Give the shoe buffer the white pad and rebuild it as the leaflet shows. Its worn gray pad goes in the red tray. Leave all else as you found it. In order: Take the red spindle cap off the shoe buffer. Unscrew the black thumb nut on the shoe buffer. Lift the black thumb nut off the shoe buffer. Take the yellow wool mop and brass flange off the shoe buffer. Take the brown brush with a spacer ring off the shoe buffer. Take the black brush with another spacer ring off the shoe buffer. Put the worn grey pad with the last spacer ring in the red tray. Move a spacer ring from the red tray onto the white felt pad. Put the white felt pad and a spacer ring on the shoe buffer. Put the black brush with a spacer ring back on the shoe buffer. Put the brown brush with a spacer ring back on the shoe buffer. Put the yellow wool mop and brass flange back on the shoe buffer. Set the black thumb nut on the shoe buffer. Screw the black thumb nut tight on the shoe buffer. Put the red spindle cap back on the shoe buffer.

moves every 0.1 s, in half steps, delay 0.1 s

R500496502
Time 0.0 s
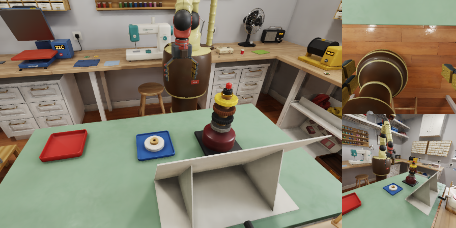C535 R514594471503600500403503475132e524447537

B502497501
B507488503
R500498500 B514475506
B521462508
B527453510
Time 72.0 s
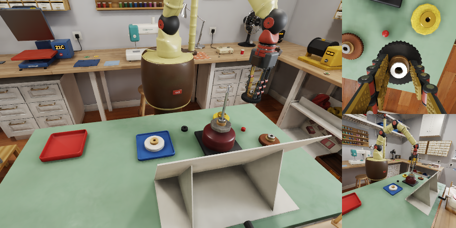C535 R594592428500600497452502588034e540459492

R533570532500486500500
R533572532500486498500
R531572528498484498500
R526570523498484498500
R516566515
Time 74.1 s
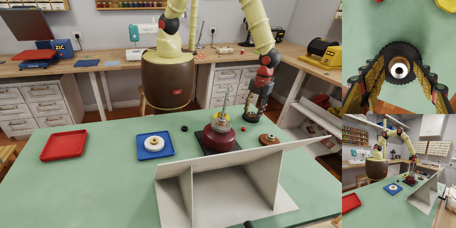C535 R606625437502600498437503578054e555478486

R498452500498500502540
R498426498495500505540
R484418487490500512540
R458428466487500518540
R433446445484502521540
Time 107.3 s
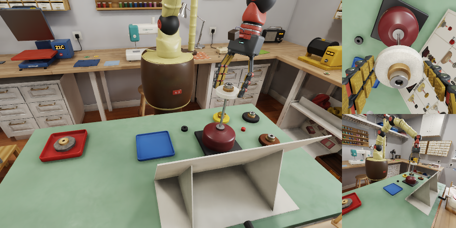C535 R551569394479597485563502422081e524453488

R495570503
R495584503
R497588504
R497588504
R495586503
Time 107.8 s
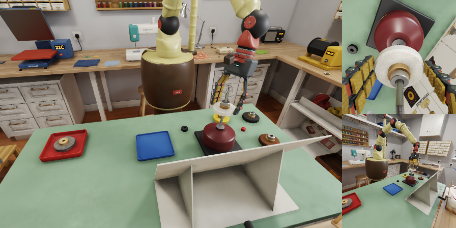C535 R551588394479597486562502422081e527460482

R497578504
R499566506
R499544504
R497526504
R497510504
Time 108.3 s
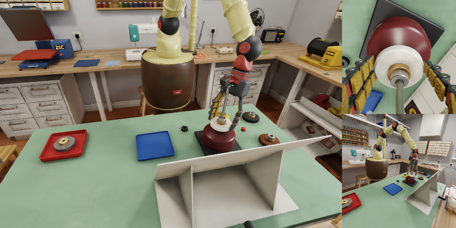C535 R550605394479597486563502422081e531469475

hold
hold
R497502504500500500522
hold
hold
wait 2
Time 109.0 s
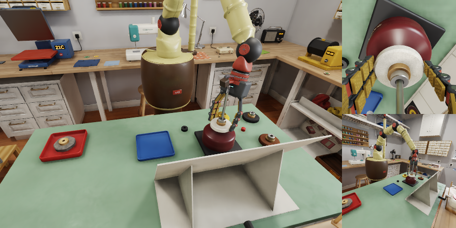C535 R551606394479597486563502422082e531470475

R498498502
hold
hold
hold
hold
R498490502
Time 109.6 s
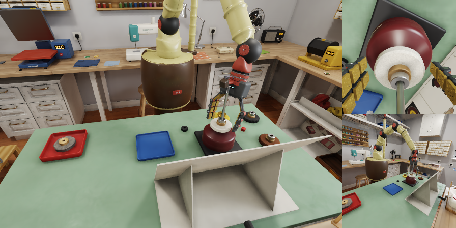C535 R551606394479597486563502422103e531470475

R500476502
R508464510
R524462523
R545468541
R566478559
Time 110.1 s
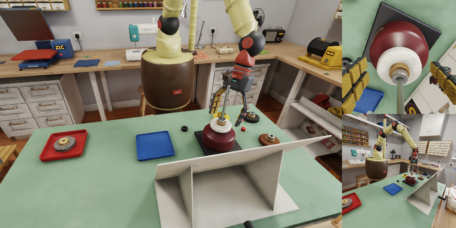C535 R554601397479597485563502422103e531467478

R574490564502516498460
R564500559503542494460
R554508551506564491460
R550512548506576489500
R554516551504580489460
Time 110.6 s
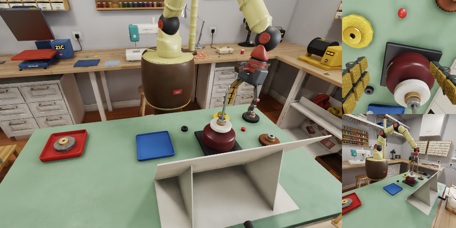C535 R571600411479598494536502407100e539466483

R559518554502580488463
R559522554500580488500
R556520549498580487500
R550522548498580487500
R551518546496580487500
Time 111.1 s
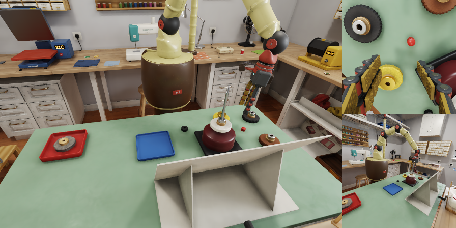C535 R586606425488599505468501405059e545470483

R549518546496582487500
R549518546494582489500
R543522543492578490500
R540524538491574492500
R531526530493558495500
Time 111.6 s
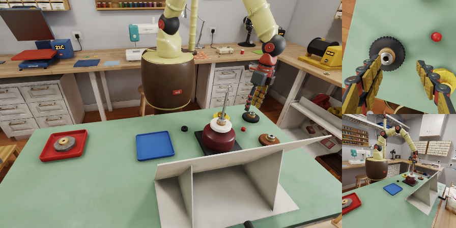C535 R600612436500600503415502447059e549470488

R519524518497534495500
R506518509500514498500
R500506502500504498500
hold
hold
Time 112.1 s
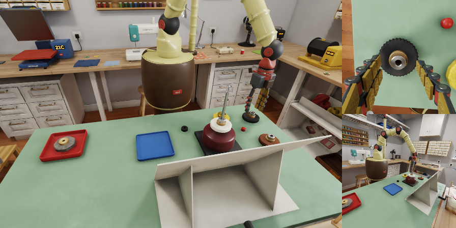C535 R604617439502600500405502468059e552473489

hold
hold
hold
R500504500
R500514500
R500526502
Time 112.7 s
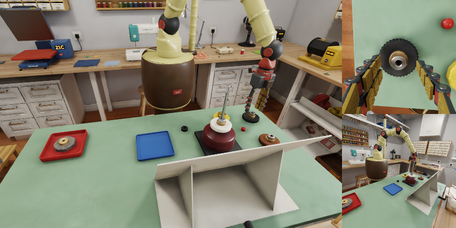C535 R604618439503600500405503468059e552473489

R500532502
R498530502
R498518500
R496506499
hold
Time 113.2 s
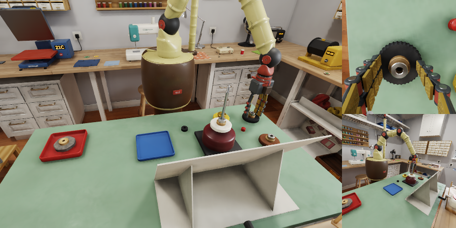C535 R605625439503600500405503467059e555477486

hold
R498496502500500500466
hold
hold
hold
hold
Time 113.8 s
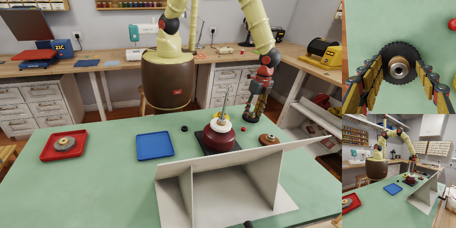C535 R604625439503600500405503467055e555478486

hold
hold
hold
hold
hold
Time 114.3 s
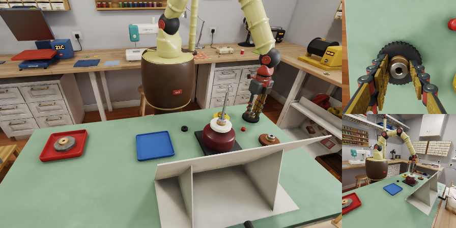C535 R604625439503600500405503467035e555478486

hold
R500486502
R500474502
R500454500
R498442502
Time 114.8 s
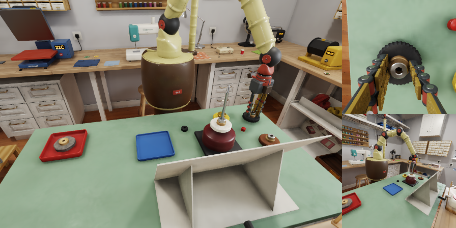C535 R605623439503600500405503467035e554476487

R498442500
R498456502
R498474502
hold
hold
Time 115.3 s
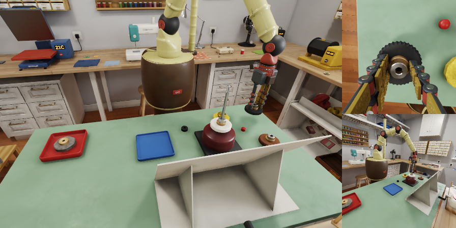C535 R605612439503600500405503467034e551470490

hold
hold
R491486496500506500500
R484472489500514500500
R471450478500526500500
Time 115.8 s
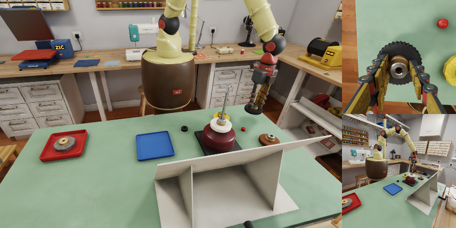C535 R604611438502600500405502470034e551470490

R463434471500536500500
R458426466500540500500
R457424468500542500500
R457426468500542500500
R458426466500542500500
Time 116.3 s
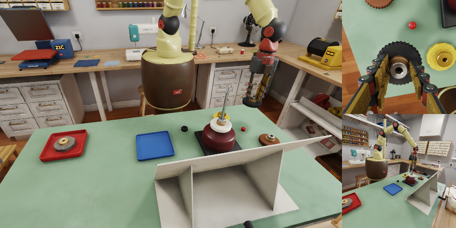C535 R595595430503600499400503501034e542462491

R458428466500542502500
R458428466500542502500
R457428468500540502500
R455424467500540500500
R455426467500542500500
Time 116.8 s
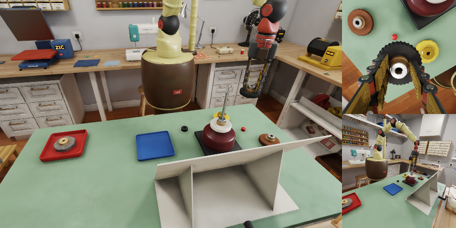C535 R586578421502600498407503537034e533455493

R456430465500542500500
R458430466500542500500
R457430468500542500500
R457428468500540502500
R457426468500538502500
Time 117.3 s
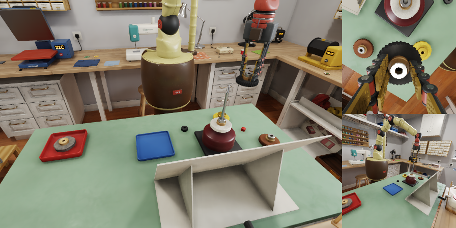C535 R575561411502600497427503568034e526450495

R453428467500538500500
R450428462500540500500
R443432455500548500500
R442442451500556500500
R443476455500562500500
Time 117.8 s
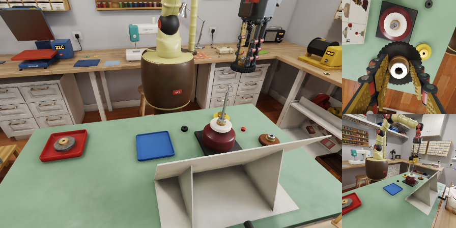C535 R563543401501600497457503590034e520447494

R452510463500560502500
R461540470500550502500
R468554478500538500500
R478550488498524500500
R485536495498512500500
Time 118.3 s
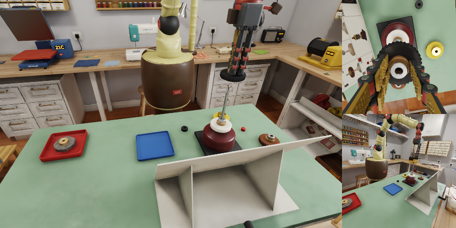C535 R553550391500600498499502600034e517450488

R494516501
hold
R498496502500500500500
R498496502
hold
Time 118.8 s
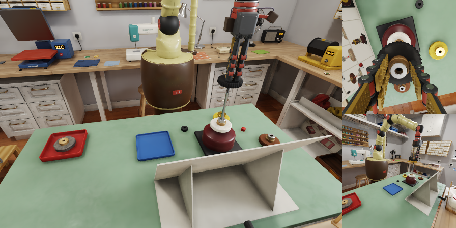C535 R552554391499600497502503600034e517451486

R498498502
R496502501
R496508501
R498512502
R498512502
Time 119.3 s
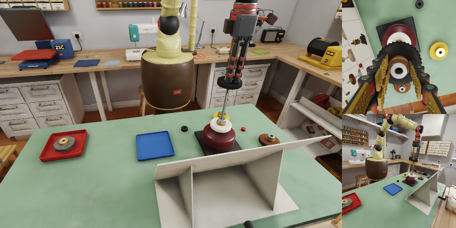C535 R552555391499600498502503600034e517452486

R498508502
R498504502
hold
hold
hold
R498506502
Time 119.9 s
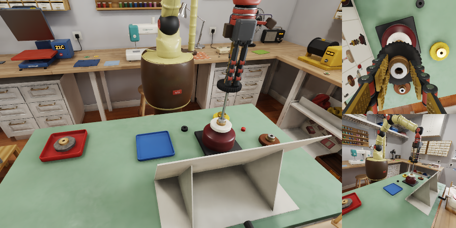C535 R552558391499600497502503600034e517453485

R498516502
R498524502
R498520502
R496518501
R495514503
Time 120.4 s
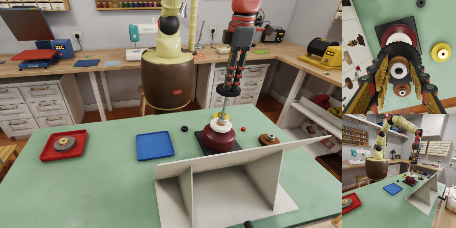C535 R552563391499600498502502600034e518454484

hold
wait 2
R498496502
hold
R498504502
R498514502
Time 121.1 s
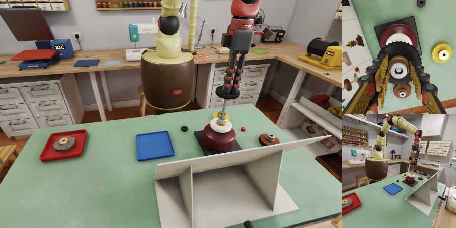C535 R552564391499600497502503600034e518454483

R498534502
R498554502
R498572502
R498580502
R496576501
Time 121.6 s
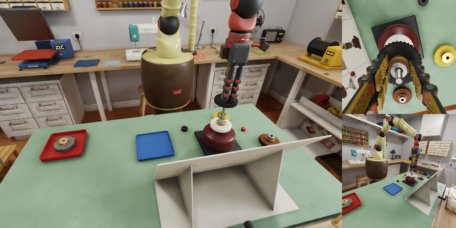C535 R552575391499600498502502600034e519458480

R495568503
R495550503
R497532504
R496516501
hold
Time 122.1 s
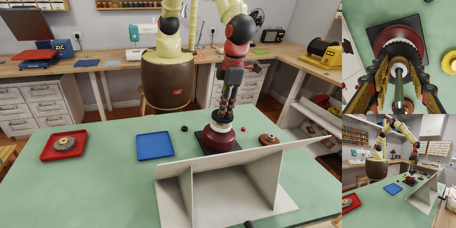C535 R552591391499600498502502600034e521464475

hold
R498502502500500500523
hold
hold
R498500502
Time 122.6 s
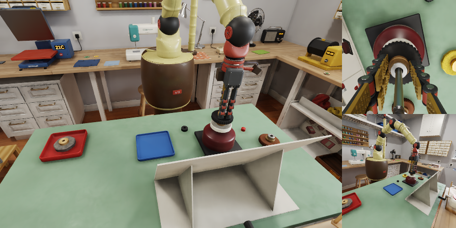C535 R551592391500600497502503600036e521465474

Re506498489
hold
hold
hold
R500492502
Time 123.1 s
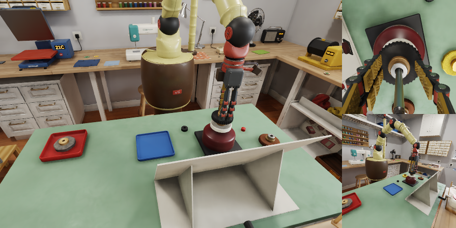C535 R551592391499600497502503600057e521464474

R504480503
R522470500
R551466499
R580478498500498500505
R598492498500494500500
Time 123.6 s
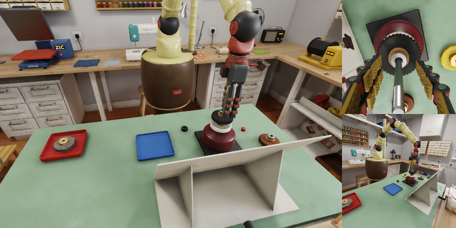C535 R556588391500600497502503600058e523463475

R604512499500484500500
R602532500500470500500
R595548505500460498497
R592558507498458498500
R591562505498458498500
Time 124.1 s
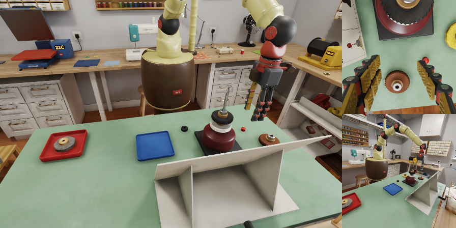C535 R582593390499600498484502599063e537473472

R589564504498456498500
R583566503500456498500
R577566502498458498500
R557558502498468498500
R532546502498482498500
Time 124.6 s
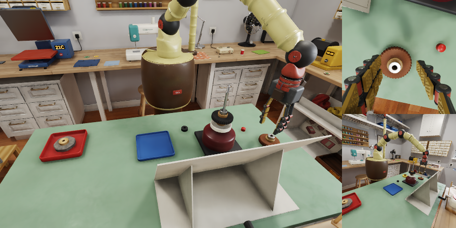C535 R605610392500600498449502586060e551489467

R510526500
R500510502498498498500
hold
hold
hold
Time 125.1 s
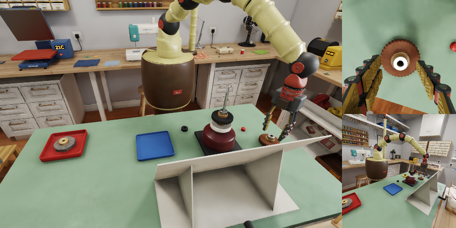C535 R609617392501600497442503582060e554495466

R498506502
R498516502
R495528503
R495532503
R495526505
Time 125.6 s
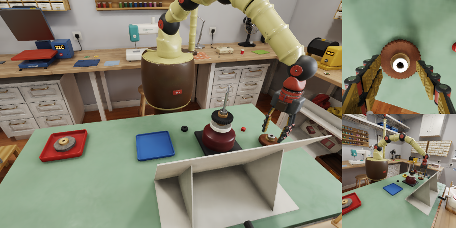C535 R609620392501600497442503582060e555497465

R497516504
R498504502
hold
hold
R498496502500500500466
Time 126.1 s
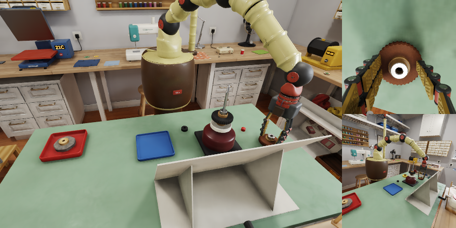C535 R609625392501600497442503582060e555499465

hold
hold
hold
hold
hold
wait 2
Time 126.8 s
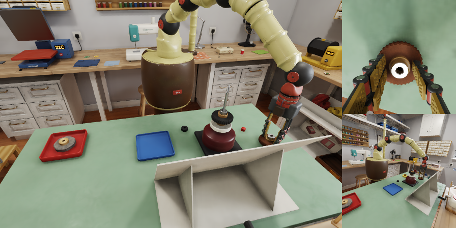C535 R609625392501600497442503582040e555499465

hold
hold
hold
hold
R498492502
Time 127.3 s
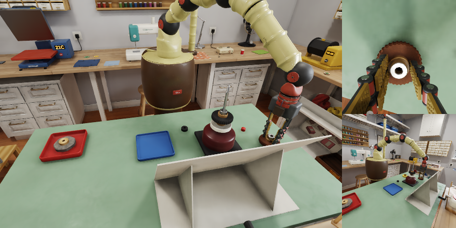C535 R609625393501600498442503582035e555499465

R498480502
R498462500
R498440500
R498436502
R498446502
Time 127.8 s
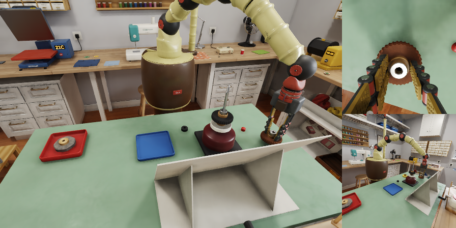C535 R609617392501600497442503582035e554496466

R497468504
R498484502
hold
hold
R489484502500498500500
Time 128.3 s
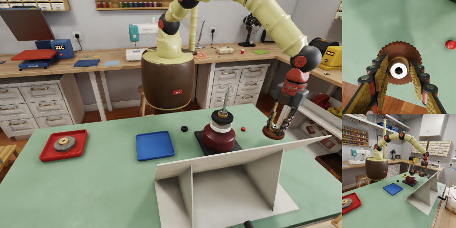C535 R609612392501600497442503582035e553492467

R481470503500496500500
R469448500500492498500
R459434501500490498500
R453426500500488500500
R451426501500488502500
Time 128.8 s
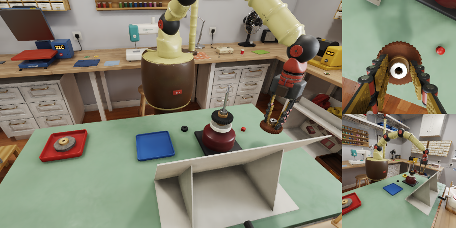C535 R603602392502600497438503578035e549485469

R455428500502486502500
R457428502502486500500
R455428500502488500500
R453426500500488500500
R453426501500488500500
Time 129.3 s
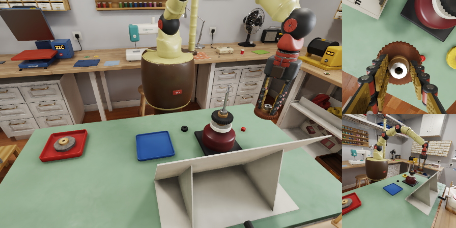C535 R592585392502600498429503571035e541472474

R455426502500488500500
R455428502502488502500
R455428502502488502500
R453428501500488502500
R451428501500488500500
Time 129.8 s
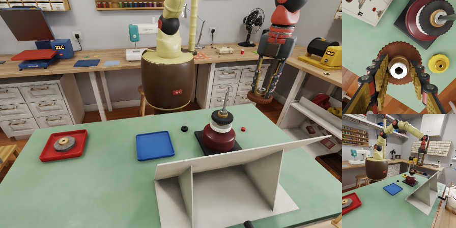C535 R581568393502600498422503563035e533462479

R451426501500488500500
R451426501502488500500
R451428501502488500500
R449430501500488500500
R441434499500486502500
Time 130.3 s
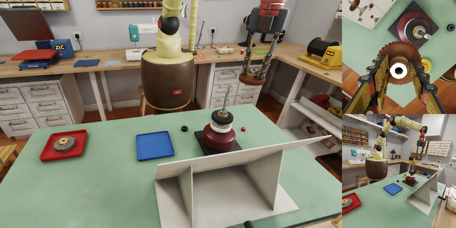C535 R570550393503600498416503554035e525454484

R435440500500482502500
R439472499500482500500
R449506501500482500500
R459544503502484502500
R467556500500488502500
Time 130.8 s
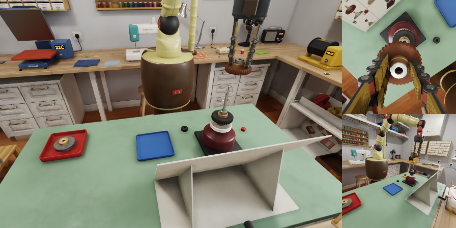C535 R556544393503600498409503541035e518449488

R478552500500492500500
R486532501
R491512502
R495502503
hold
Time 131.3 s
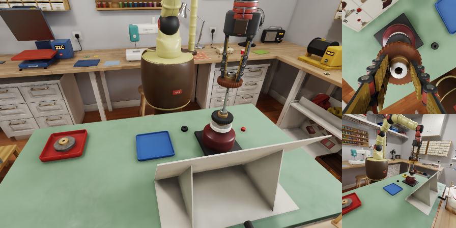C535 R552554393502600499407503536035e517451486

hold
hold
R500500502
R500504502
R498510502
R498512502
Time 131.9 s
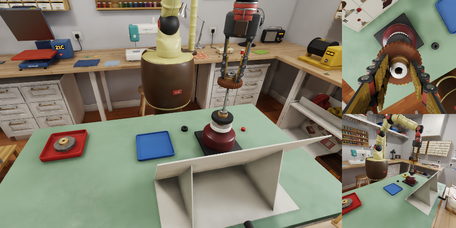C535 R552555393502600499407503536035e517451486

R496510501
R498508502
hold
hold
hold
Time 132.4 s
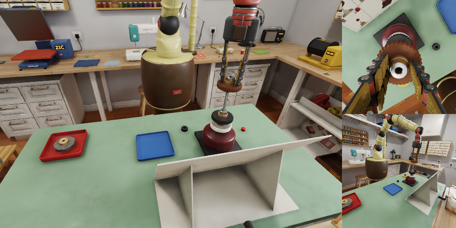C535 R552558393502600499407503536035e517452485

R496506501
R496516501
R496524501
R498522502
R497518504
R497512504
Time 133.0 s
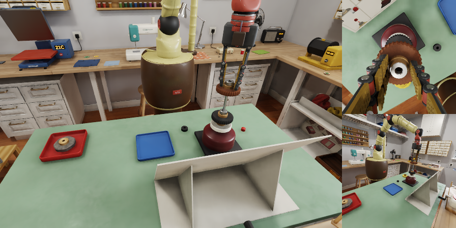C535 R552562393502600499407502536035e518454484

hold
hold
hold
R498508502
R498522502
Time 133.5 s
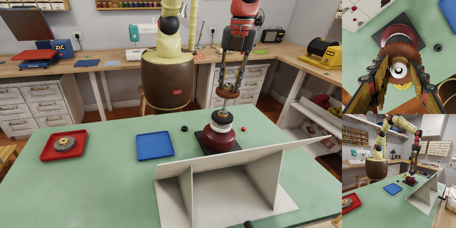C535 R552564393502600499407503536035e518454483

R498546502
R498560502
R497564504
R498554502
R498536502
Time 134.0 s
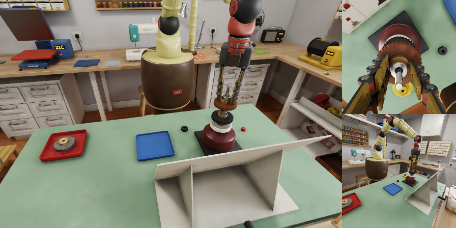C535 R552578393502600499407502536035e519458479

R498524502
R498508502
hold
hold
R498500502500500500523
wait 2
